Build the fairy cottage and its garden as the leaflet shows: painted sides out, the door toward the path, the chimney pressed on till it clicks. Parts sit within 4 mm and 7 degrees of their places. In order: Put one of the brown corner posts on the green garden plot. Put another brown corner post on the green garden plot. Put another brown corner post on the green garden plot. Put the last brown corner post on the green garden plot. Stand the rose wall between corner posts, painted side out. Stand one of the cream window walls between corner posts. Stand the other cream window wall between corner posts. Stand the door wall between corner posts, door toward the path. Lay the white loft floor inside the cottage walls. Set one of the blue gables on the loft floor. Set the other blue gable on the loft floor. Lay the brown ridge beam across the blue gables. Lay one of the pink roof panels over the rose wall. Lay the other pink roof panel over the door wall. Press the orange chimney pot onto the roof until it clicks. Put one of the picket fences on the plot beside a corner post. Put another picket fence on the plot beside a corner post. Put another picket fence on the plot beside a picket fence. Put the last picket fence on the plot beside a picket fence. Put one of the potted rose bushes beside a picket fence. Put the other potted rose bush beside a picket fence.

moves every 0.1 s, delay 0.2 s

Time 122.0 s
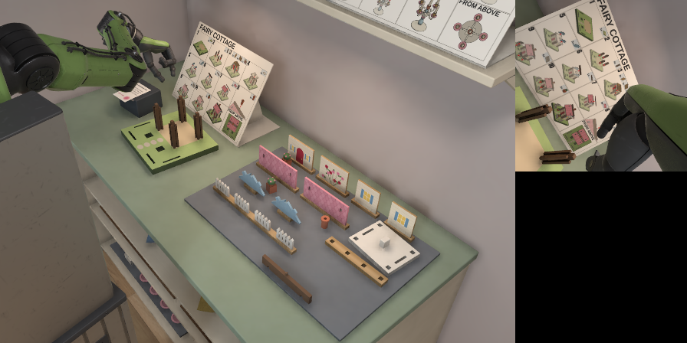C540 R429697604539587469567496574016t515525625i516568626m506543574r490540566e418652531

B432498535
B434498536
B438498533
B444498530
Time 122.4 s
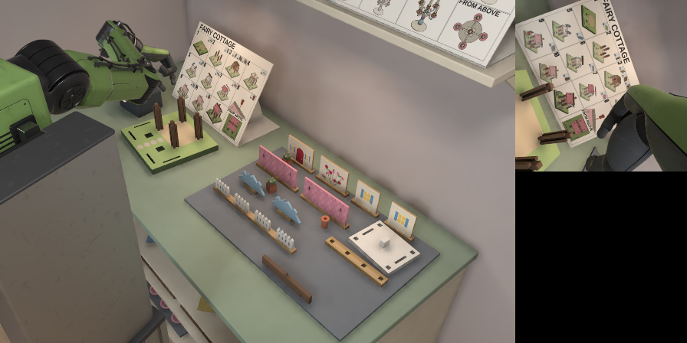C540 R432696590542587474558496581016t515525625i516568626m506543574r490540566e428652517

B452499525
B461499520
B472499515
R499501501 B483499509
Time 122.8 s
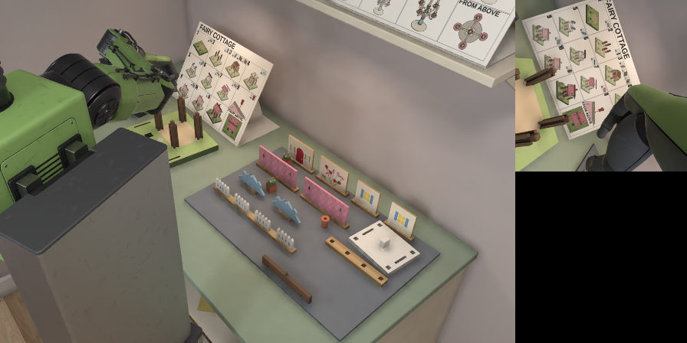C540 R435696580544587477551496586016t515525625i516568626m506543574r490540566e437652506

B494500501
B501500492
B504500480
R500500501 B506499467
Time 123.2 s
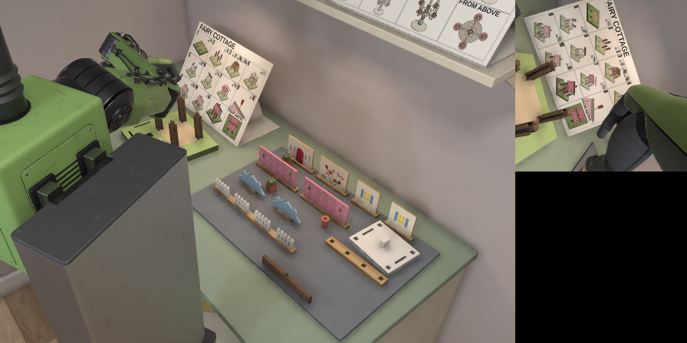C540 R437696577544587478550496587016t515525625i516568626m506543574r490540566e441652502

R503499500500500500500 B508499455
B509499446
R501500500 B511499437
B512499430
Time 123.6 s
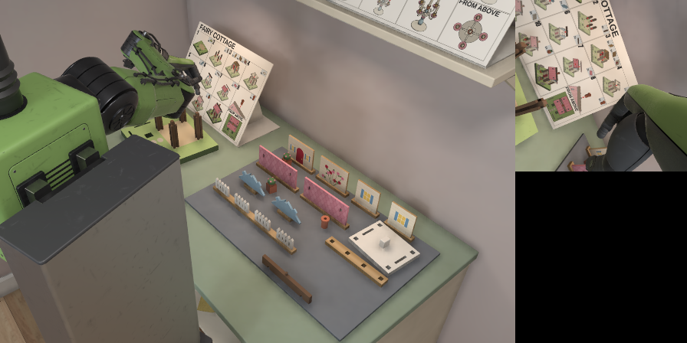C540 R456696577542587473559496581016t515525625i516568626m506543574r490540566e450651502

R500500500 B513499425
B513499423
B513499422
B512499423
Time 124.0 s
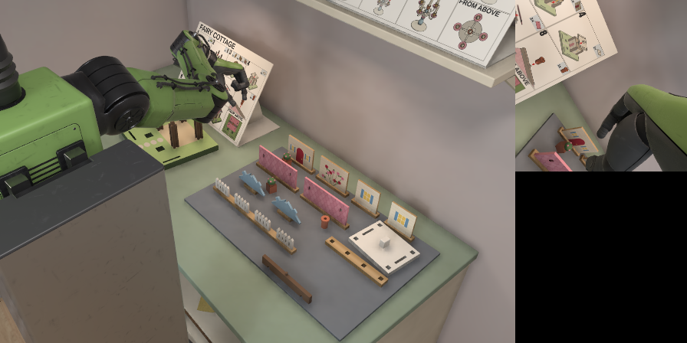C540 R491697569536587465575496567016t515525625i516568626m506543574r490540566e469651498

B512499427
B511499434
B510499442
B508499451
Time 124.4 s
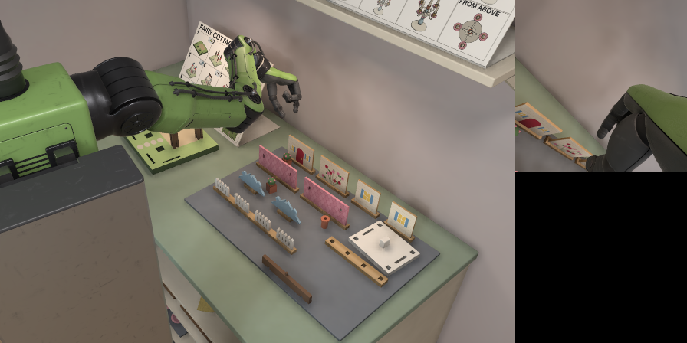C540 R527697553527587458587496548016t515525625i516568626m506543574r490540566e489651488

B506499462
B504499475
R498499500 B502499488
R497499501
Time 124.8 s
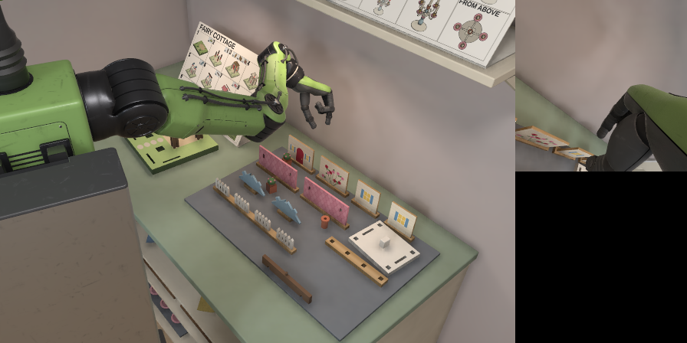C540 R546697541521587455593496536016t515525625i516568626m506543574r490540566e501651480

hold
hold
R500500499
hold
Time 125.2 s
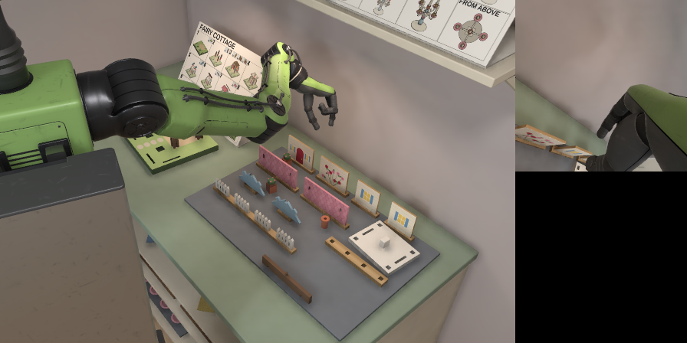C540 R546696540521587455593496535016t515525625i516568626m506543574r490540566e502651479

hold
hold
R499501500 B500500500
R500506500e500507500
R500514500e500515500
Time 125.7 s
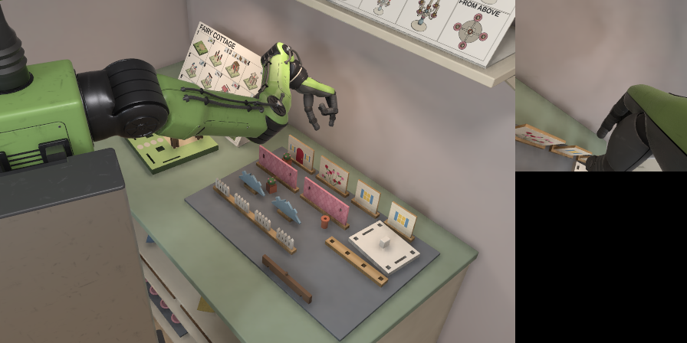C540 R546697539521587455593496535016t515525625i516568626m506543574r490540566e503652479

R500520500e500520500
R500519501e500519500
R500514500e500514500
hold
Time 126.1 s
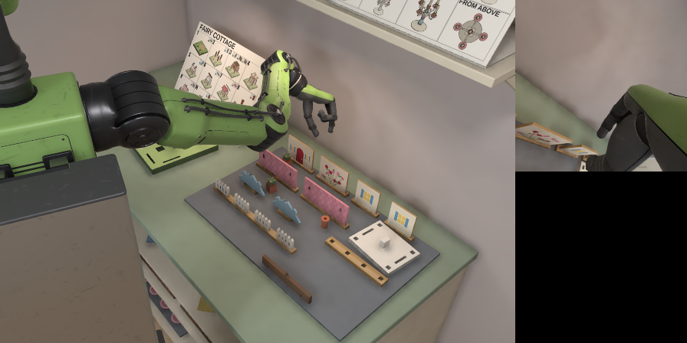C540 R546703539521587455593496535016t515525625i516568626m506543574r490540566e503657479

hold
hold
hold
hold
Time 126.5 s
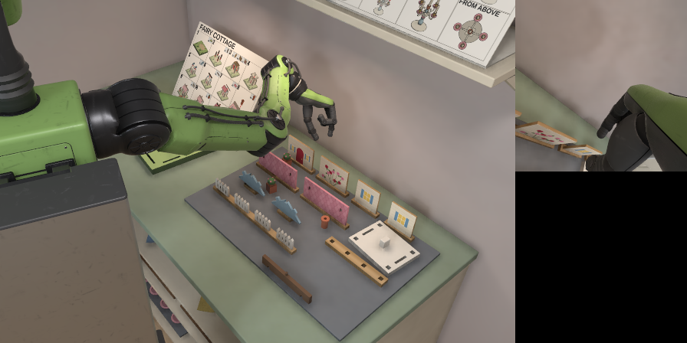C540 R546705539521587455593496535016t515525625i516568626m506543574r490540566e503660479

R503504500499498500500
R506509500499495499500
R510513500498492499500
R513516500498491499500
R514517500497490499500
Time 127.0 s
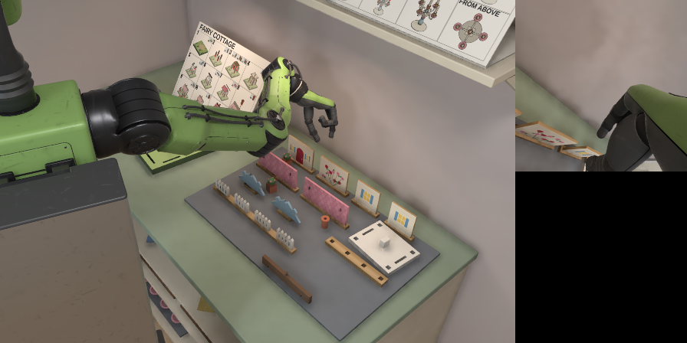C540 R548707539522586455592496538016t515525625i516568626m506543574r490540566e503661478

R514517499497490499500
R513517499497490498500
R512517498498490498500
R510519498499491499500
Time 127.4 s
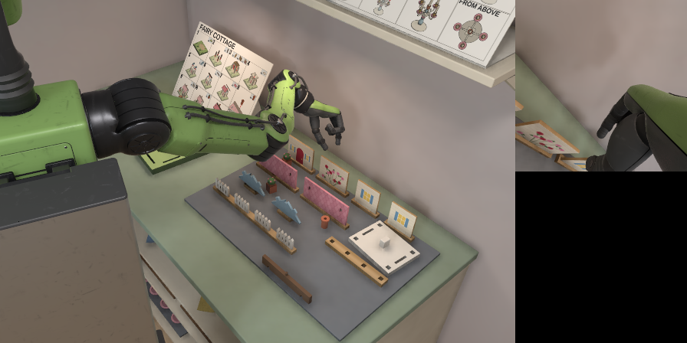C540 R554714539530584455586497551016t515525625i516568626m506543574r490540566e503662476

R508520499500493501500
R504519499
R501514500501498501500
R499508500501499501500
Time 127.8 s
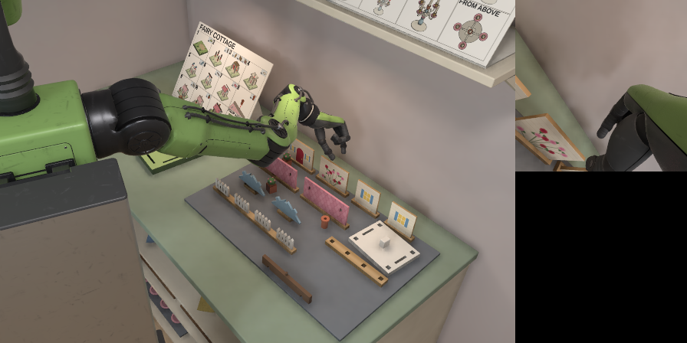C540 R559722538536583457579498562016t515525625i516568626m506543574r490540566e504664474

hold
hold
hold
hold
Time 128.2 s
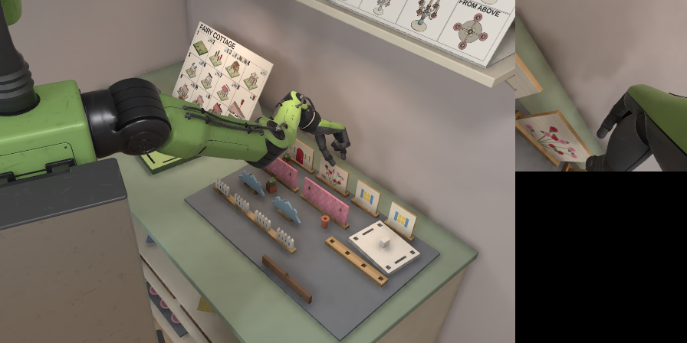C540 R559726538536584458578498563016t515525625i516568626m506543574r490540566e503665474

hold
R500499501
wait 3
R501503501500500501500
R501507501501499502500
R501511501501499502500
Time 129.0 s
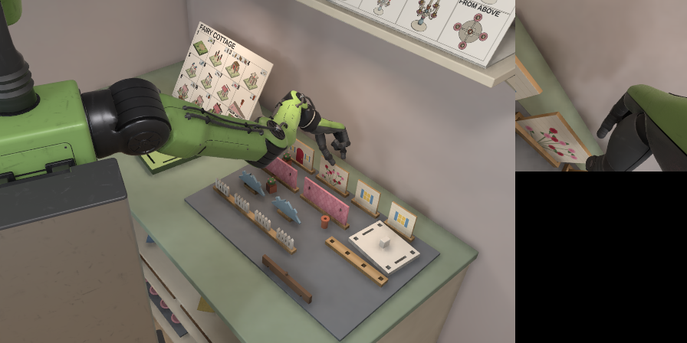C540 R559726539536584458578498563016t515525625i516568626m506543574r490540566e503665474

R500512501501498502500
R500511501501498502500
R500511500501499502500
R500510500501499501500
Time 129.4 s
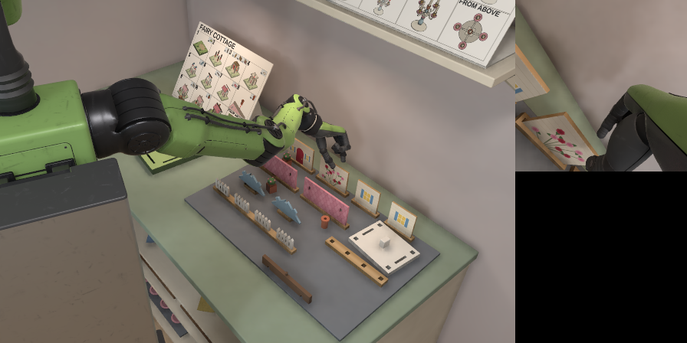C540 R559730539534585460577500564016t515525625i516568626m506543574r490540566e501665476

R500509500501499501500
hold
hold
hold
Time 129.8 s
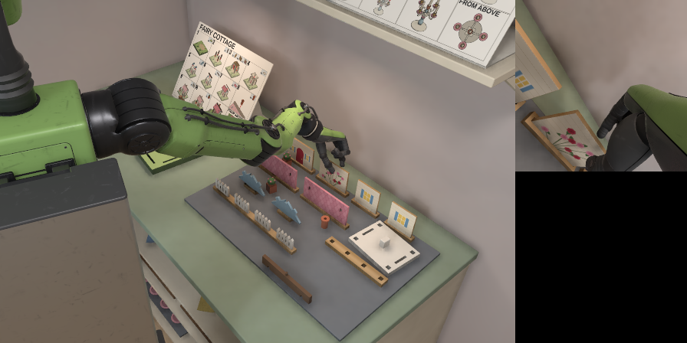C540 R559734539533586462575501566016t515525625i516568626m506543574r490540566e499666477

Rt500507500i500494500
hold
Rt500507500i500493500
Rt499506500i500493500
Rt500505500i501493500
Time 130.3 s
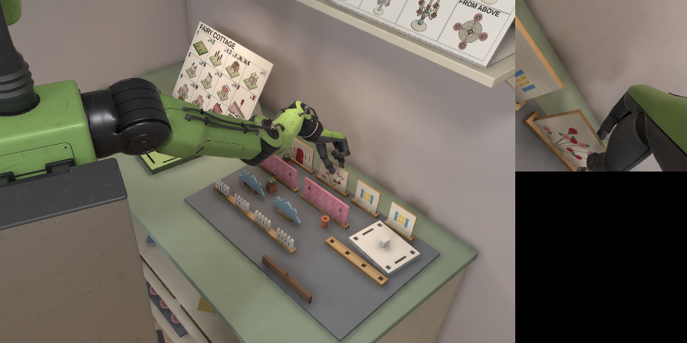C540 R559735539532587462575501566009t515530625i516564626m506543574r490540566e499666477

Rt500506499i501493499
Rt500506499i501493499
Rt500501499i500497499
Rt501506498i501493498m500500499r500500499
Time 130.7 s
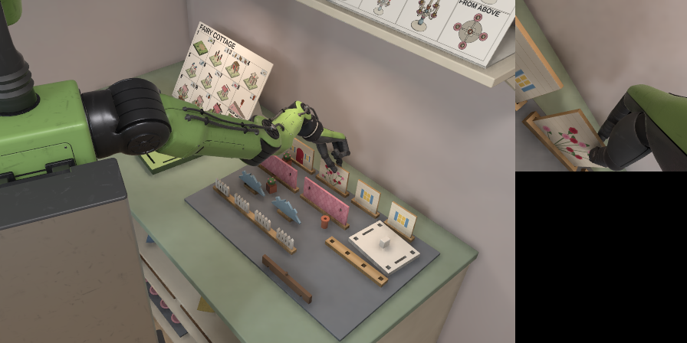C540 R559735539532587462575501566000t515536625i516556626m506543574r490540566e499666477

Rt501511496i502489496m500500497r500500497
Rt501514495i502487495
Rm500500497r500500497
Rm500500497r500500497
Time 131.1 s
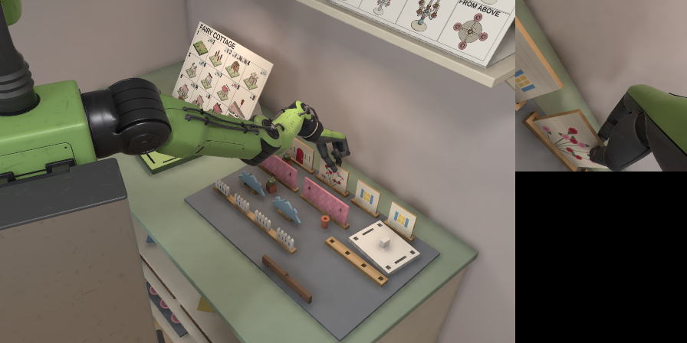C540 R559735539532587462575501566000t515537624i516554626m506543573r490540565e499666477

Rm500500497r500500497
Rm500500497r500500497
hold
Rm500500497r500501497
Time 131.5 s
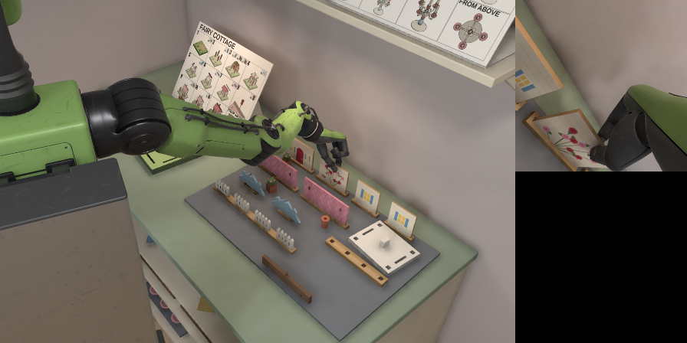C540 R560735539533587462575501566000t515538624i516554626m506544569r490540561e499666477

R499498500
R499496501m500500497r500501498
R499492501499501499500
R499490501m500501498r500501499
R499487501498501498500
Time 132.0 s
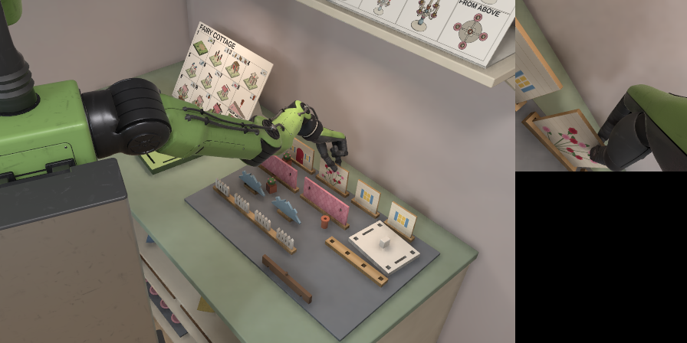C540 R559734540533586462575501566000t515538624i516554626m506544565r490541557e500666477

R498482501498501498500
R498480502498501498500
R499483501498501499500
R499489501498501499500
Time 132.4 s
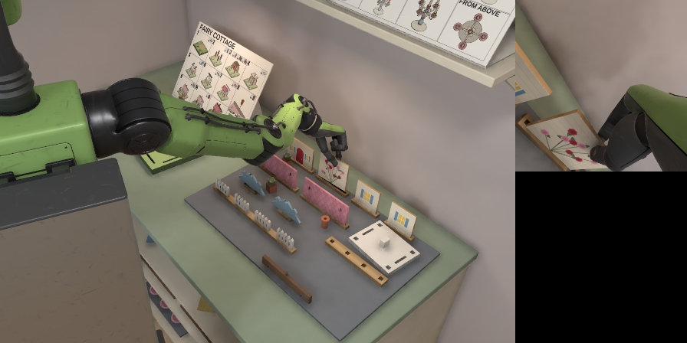C540 R559729540534585459576500565000t515538624i516554626m506545563r490542556e501665476

R499495500
hold
hold
R500492501500501500500
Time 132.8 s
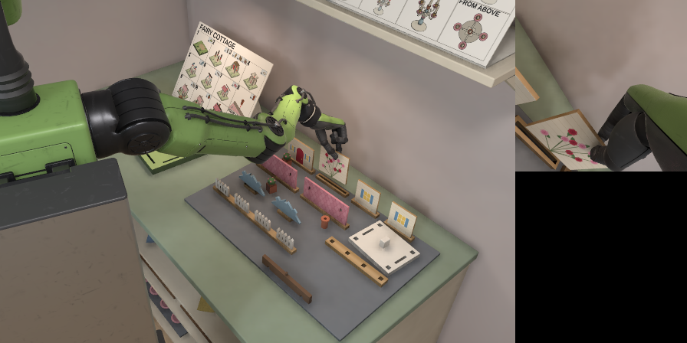C540 R559724540535583457577501564000t515538624i516554626m506545563r490542556e502664476

R500483502499502499500
R501471503498503499500
R499464503497504499500
R488461508497501500500
